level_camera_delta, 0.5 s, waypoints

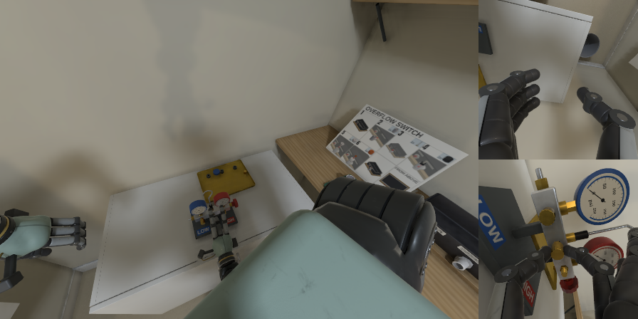R -104 672 293, -37 0 93, 15 -99 6, 12, tips 0 -17 144, 23 94 136, 0 13 145, -23 92 138. L -449 441 128, -9 98 17, -88 0 -48, 52, tips 0 36 145, 23 -34 147, 0 -34 147, -23 -34 147. Base. Head -40 46. Camera 759, 0 72 70, 100 0 0

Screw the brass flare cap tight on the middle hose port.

R500501499450500626488t500520491i500487508m500471484r500493505 L500500500500500500501t500500500i500500500m500500500r500500500 B500500500 E501500
